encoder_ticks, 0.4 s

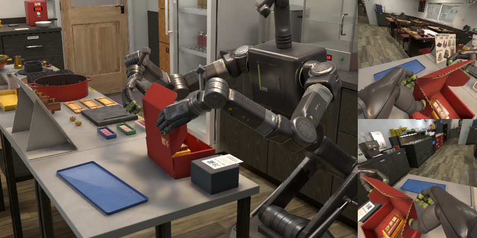R joints 71 29 -30 80 79 -78 33, 619 -110 961, -22 68 -70, 96 26 -5, 43, tips 14 18 125, 21 75 126, 4 75 125, -12 75 122, -28 78 109. L joints 73 28 -30 75 81 -79 28, 626 111 960, -25 -67 -70, -95 30 5, 42, tips 14 -18 125, 21 -75 126, 4 -75 125, -13 -76 121, -28 -78 109. Torso joints 184. Base. Camera 1339 1355 1443, -48 -82 -31, -86 51 -1
2858,2379,1705,2957,2951,1165,2423,43,14,18,125,21,75,126,4,75,125,-12,75,122,-28,78,109,2874,2365,1703,2906,2973,1153,2372,42,14,-18,125,21,-75,126,4,-75,125,-13,-76,121,-28,-78,109,184,0,0,2048

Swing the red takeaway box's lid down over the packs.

2854,2373,1701,2970,2942,1171,2438,42,16,19,124,21,75,125,4,75,125,-12,75,122,-28,77,109,2871,2361,1699,2921,2966,1158,2390,41,17,-19,124,21,-75,125,4,-75,125,-13,-76,121,-28,-78,109,184,0,0,2048
